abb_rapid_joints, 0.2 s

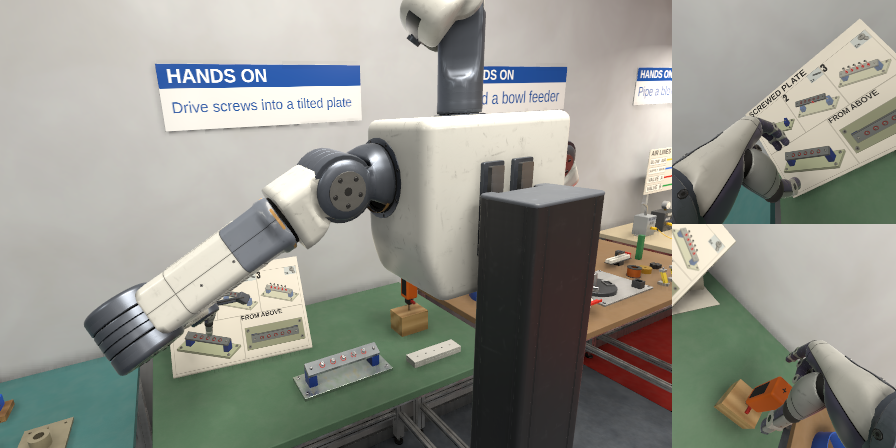R joints 20 43 -36 119 18 -74 39, 518 -219 252, 9 -7 -99, 99 11 8, 65, tips 15 -7 124, 15 101 125, 6 44 74, -10 40 66, -21 39 59. L joints 4 62 -31 97 -1 -18 65, 559 397 194, 42 -3 -91, -90 7 -42, 50, tips 15 -14 124, 23 -79 126, 6 -79 125, -10 -40 66, -21 -39 59. Torso joints 930. Base. Camera -455 463 701, 88 -40 -26, -43 -90 -5
T_ROB_R: MoveAbsJ [19.9,43.3,-36.1,118.7,18.3,-73.8,39.2], vmax, fine, tool0;
T_ROB_R: g_MoveTo 64.6;
T_ROB_R: Set_thumb [14.8,-7.2,124.5];
T_ROB_R: Set_index [14.8,100.8,125.1];
T_ROB_R: Set_middle [6.3,43.9,74.2];
T_ROB_R: Set_ring [-9.8,40.1,65.8];
T_ROB_R: Set_little [-21.1,39.3,59.3];
T_ROB_L: MoveAbsJ [4.5,61.8,-31.3,97.0,-1.2,-18.3,64.8], vmax, fine, tool0;
T_ROB_L: g_MoveTo 50.0;
T_ROB_L: Set_thumb [14.8,-14.1,124.2];
T_ROB_L: Set_index [23.2,-79.1,125.6];
T_ROB_L: Set_middle [6.0,-79.1,125.0];
T_ROB_L: Set_ring [-9.7,-40.4,66.0];
T_ROB_L: Set_little [-21.3,-39.0,59.4];
Set_torso [930.3];
Set_base [0.0,0.0,0.0];

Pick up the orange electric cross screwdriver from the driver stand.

T_ROB_R: MoveAbsJ [21.8,43.0,-32.9,116.1,23.9,-77.4,41.0], vmax, fine, tool0;
T_ROB_R: g_MoveTo 64.3;
T_ROB_R: Set_thumb [14.8,-7.3,124.6];
T_ROB_R: Set_middle [6.3,43.8,74.2];
T_ROB_R: Set_ring [-9.9,40.0,65.8];
T_ROB_R: Set_little [-21.6,39.4,58.7];
T_ROB_L: g_MoveTo 50.2;
T_ROB_L: Set_thumb [14.7,-14.1,124.2];
T_ROB_L: Set_index [23.2,-78.9,125.6];
T_ROB_L: Set_ring [-9.8,-40.4,65.5];
T_ROB_L: Set_little [-21.1,-39.1,59.4];
Set_base [0.0,-0.1,0.0];
